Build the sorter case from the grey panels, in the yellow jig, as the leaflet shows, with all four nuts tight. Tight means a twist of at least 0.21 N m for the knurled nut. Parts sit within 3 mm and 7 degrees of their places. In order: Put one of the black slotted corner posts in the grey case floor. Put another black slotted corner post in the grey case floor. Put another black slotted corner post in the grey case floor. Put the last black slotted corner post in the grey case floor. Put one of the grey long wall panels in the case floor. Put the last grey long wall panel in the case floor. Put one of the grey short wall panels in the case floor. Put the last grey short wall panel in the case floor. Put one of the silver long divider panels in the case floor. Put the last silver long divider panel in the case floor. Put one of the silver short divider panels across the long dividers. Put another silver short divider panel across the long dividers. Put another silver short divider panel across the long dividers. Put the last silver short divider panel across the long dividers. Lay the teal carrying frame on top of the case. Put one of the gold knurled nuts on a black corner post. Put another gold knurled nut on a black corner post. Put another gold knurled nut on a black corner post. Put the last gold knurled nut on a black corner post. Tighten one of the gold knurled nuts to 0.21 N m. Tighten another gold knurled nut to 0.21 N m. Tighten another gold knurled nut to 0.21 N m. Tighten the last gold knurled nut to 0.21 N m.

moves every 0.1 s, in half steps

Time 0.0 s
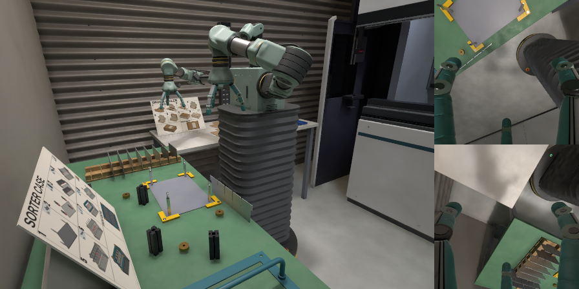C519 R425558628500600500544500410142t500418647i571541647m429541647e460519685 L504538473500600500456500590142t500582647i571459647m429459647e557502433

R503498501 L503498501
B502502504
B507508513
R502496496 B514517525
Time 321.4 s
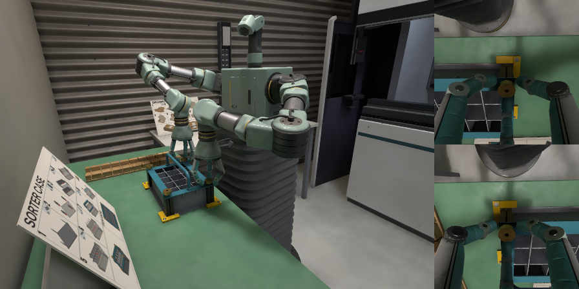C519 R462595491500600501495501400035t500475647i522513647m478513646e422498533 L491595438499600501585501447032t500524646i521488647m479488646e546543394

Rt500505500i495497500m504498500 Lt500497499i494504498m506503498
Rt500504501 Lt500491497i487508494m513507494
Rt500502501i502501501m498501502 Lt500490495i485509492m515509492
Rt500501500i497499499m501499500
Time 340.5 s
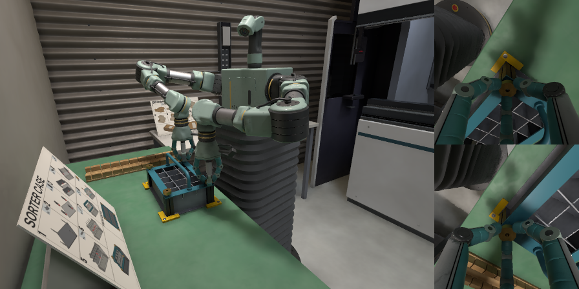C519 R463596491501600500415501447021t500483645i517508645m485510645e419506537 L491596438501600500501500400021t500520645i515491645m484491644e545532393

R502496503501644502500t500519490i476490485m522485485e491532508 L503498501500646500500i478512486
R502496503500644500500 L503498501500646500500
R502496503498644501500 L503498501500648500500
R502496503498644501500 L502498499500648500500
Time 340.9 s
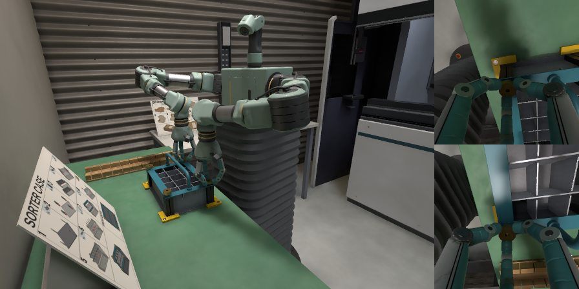C519 R463596490501600500403501525021t500483645i517509645m484509645e417512538 L491596438500600500427500431021t500520645i515492644m484491644e544525393

R502496503500642500500 L502496499500648500500
R502496503500642500500 L502496499500646500500
R502496503500644500500 L500496500500646500500
R502496503500644500500 L500498500500646500500
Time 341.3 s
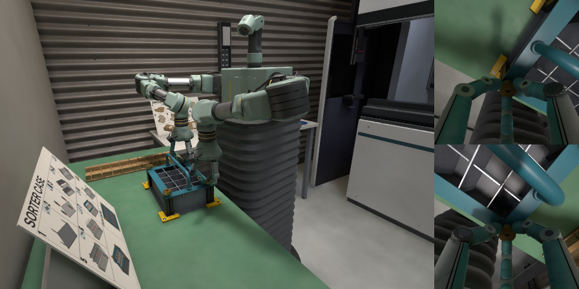C519 R463596489500600500450501587021t500483645i517509645m484509645e416519540 L491596437501600500400501507021t500520645i514492644m484491644e543519393

R502496503500644500500 L500498500500646500500
R502496503500642500500 L500498500500646500500
R502496503500642500500 L500496500500644500500e487460510
R504496502502642499500i476490486m522484485 L500496500501628502500
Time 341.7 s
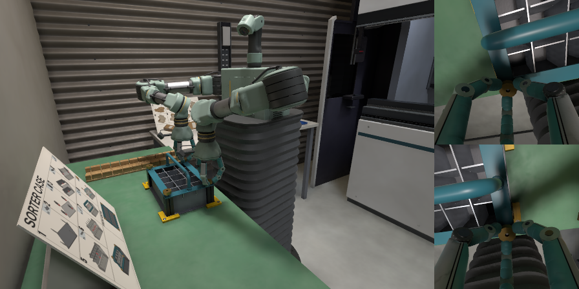C519 R462596489500600499528501596021t500483645i517509645m484509645e416527542 L491596437500600500437501578021t500520645i514492644m484492644e541513394

R504496502502644499500 L498496501501610502500t500483492i479510487m523511486
R504496502502644499500 L501496502500596500500
R504496502500644500500 L501496502500590500500
R504496502500642500500 L501496502500586500500t500485493i482509490m521510488
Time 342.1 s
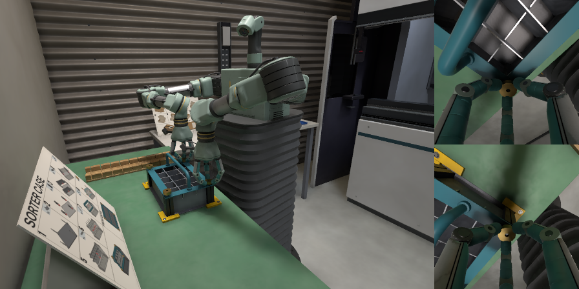C519 R461596490500600500589500546021t500483645i516509645m483508645e416535543 L491596437500600500491500600021t500520645i514492644m483492644e540509396

R504496502500642500500 L501496502500586500500t500489495i487506493m517507491
R503496501500642500500 L501496502500586500500t500488495i485507492m518507491
R503496501500644500500 L501496502500586500500t500486493i483509490m521509488
R503496501500644500500 L501496502500586500500t500483492i481511488m524510486
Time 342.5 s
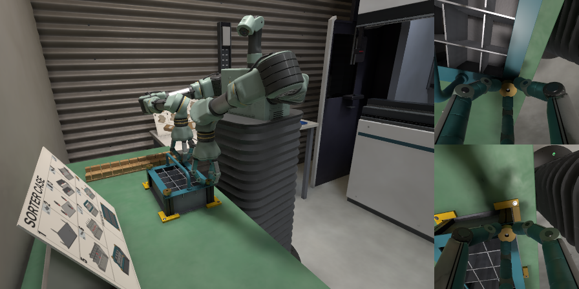C519 R461596490500600500595500469021t500483645i516509645m483508646e417543544 L490596437500600500538500593022t500521645i513490644m483493645e539506397

R503496501500636500500 L501496502501586502500t500482491i481513487m525509485
R503496501500598500500 L499496503501586502500i482515487m526507485
R503496501500556500500i478489487m524486484 L499498503501586502500i483517487m526504486
L499498503498588501500i483519486m527503485
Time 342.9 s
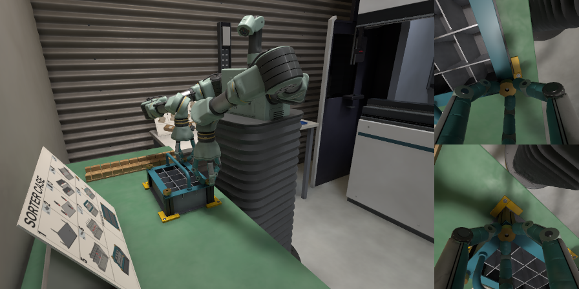C519 R462596491500600500560500420021t500483645i515509645m483508646e419549544 L491596437500600500576500565020t500519645i512487644m483496644e538503398

L499498503498584501500
L499498503500560500500t499484492i484520486m527501485
L499496503500534500500
R501498502 L501498502500488500500t499484492i485522486m528500486
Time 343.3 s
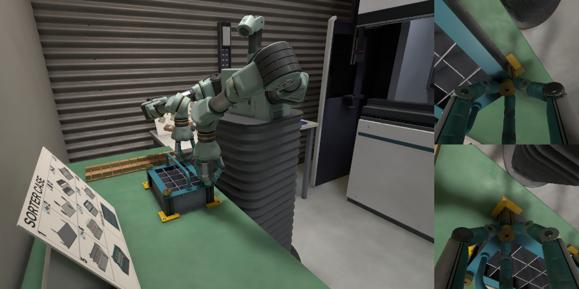C519 R462596491500600500557500418020t500483645i516509645m483508645e419549544 L491596437500600500594500533020t500519645i511487644m483496644e537501398

hold
Lt499484492i486524486m528499486
hold
hold
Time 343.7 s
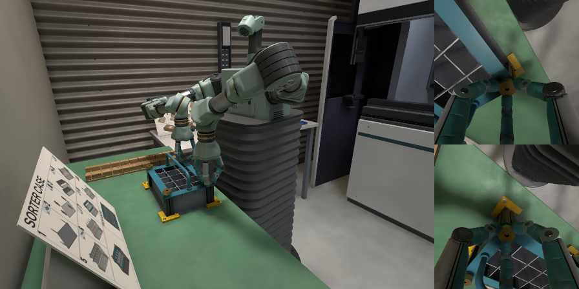C519 R462596491500600500557500418020t500483645i516509645m483508645e419549544 L490596437500600500591500542019t500521645i513489644m490488643e537502398

Rt500514494i484493492m518489489 L503498505500504500500t499482491m518507489
Rt500513495i485493493m517489490 L503498505500512500500t499482491i485522486m515511490
Rt500513494i485493492 L503498505500522500500
Rm517490490 L503498505500528500500t499482491i485523486m514512490
